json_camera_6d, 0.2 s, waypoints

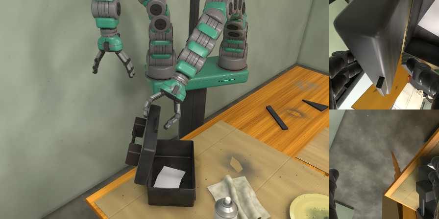R -198 -147 1144, 0 83 56, 98 10 -16, 126, tips 0 -75 146, 12 74 147, -12 74 147. L -27 34 1025, -50 87 -5, 85 50 14, 64, tips 0 41 146, 12 -40 147, -12 -41 146. Camera 841, 0 -83 -56
{"right": {"position": [-0.198, -0.147, 1.144], "rotation": [0.184, -0.547, 0.816, 0.983, 0.099, -0.155], "gripper": 0.126, "thumb": [0.000, -0.075, 0.146], "index": [0.012, 0.074, 0.147], "middle": [-0.012, 0.074, 0.147]}, "left": {"position": [-0.027, 0.034, 1.025], "rotation": [-0.149, -0.024, 0.989, 0.854, 0.501, 0.141], "gripper": 0.064, "thumb": [0.000, 0.041, 0.146], "index": [0.012, -0.040, 0.147], "middle": [-0.012, -0.041, 0.146]}}

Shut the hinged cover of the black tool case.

{"right": {"position": [-0.198, -0.147, 1.144], "rotation": [0.184, -0.547, 0.817, 0.983, 0.101, -0.154], "gripper": 0.126, "thumb": [0.000, -0.075, 0.146], "index": [0.012, 0.074, 0.147], "middle": [-0.012, 0.074, 0.147]}, "left": {"position": [0.013, 0.047, 1.010], "rotation": [-0.304, -0.034, 0.952, 0.799, 0.535, 0.274], "gripper": 0.063, "thumb": [0.000, 0.041, 0.146], "index": [0.012, -0.039, 0.147], "middle": [-0.012, -0.039, 0.147]}}
